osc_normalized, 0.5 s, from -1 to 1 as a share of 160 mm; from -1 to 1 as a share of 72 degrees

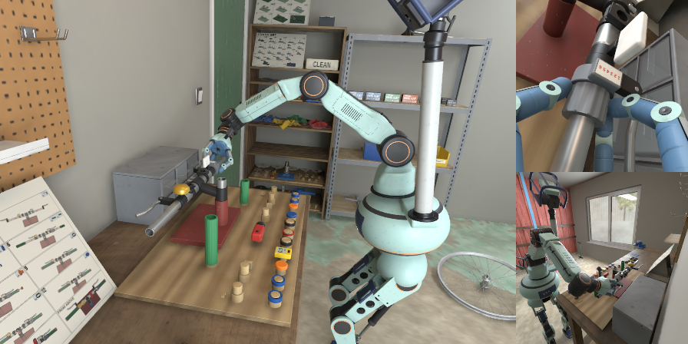R 619 194 1028, 9 85 -52, 99 -5 9, 27, tips 0 -40 145, 5 10 141, -10 9 143. Base. Camera 268 1244 1410, 16 -93 -34, -98 -18 5

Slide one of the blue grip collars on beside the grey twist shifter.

[-0.005, -0.070, 0.034, -0.001, -0.002, 0.005, -0.05, 0.000, -0.034, 0.004, 0.180, 0.069, 0.025, -0.147, 0.074, 0.021, 0.000, 0.000, 0.000]
